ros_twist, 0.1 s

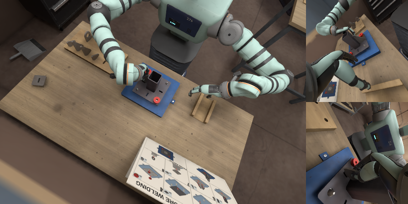R 481 -20 77, -5 26 -96, -100 -9 3, 0, tips 12 33 104, 16 46 105, 3 46 105. L 436 252 118, 0 0 -100, -34 94 0, 70, tips 13 2 105, 18 -81 106, 3 -81 105. Base. Camera 771 111 690, -32 -5 -95, -49 87 12

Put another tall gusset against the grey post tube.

right_twist: {linear: {x: 0.001, y: 0.006, z: -0.012}, angular: {x: 0.03, y: 0.01, z: -0.03}}
right_gripper: {position: 0.000}
right_thumb: {thumb_x: 0.000, thumb_y: 0.000, thumb_z: 0.000}
right_index: {index_x: 0.000, index_y: 0.000, index_z: 0.000}
right_middle: {middle_x: 0.000, middle_y: 0.000, middle_z: 0.000}
left_twist: {linear: {x: 0.000, y: 0.000, z: 0.000}, angular: {x: 0.00, y: 0.00, z: 0.00}}
left_gripper: {position: 0.070}
left_thumb: {thumb_x: 0.000, thumb_y: 0.000, thumb_z: 0.000}
left_index: {index_x: 0.000, index_y: 0.000, index_z: 0.000}
left_middle: {middle_x: 0.000, middle_y: 0.000, middle_z: 0.000}
cmd_vel: {linear: {x: 0.000, y: 0.000}, angular: {z: 0.00}}
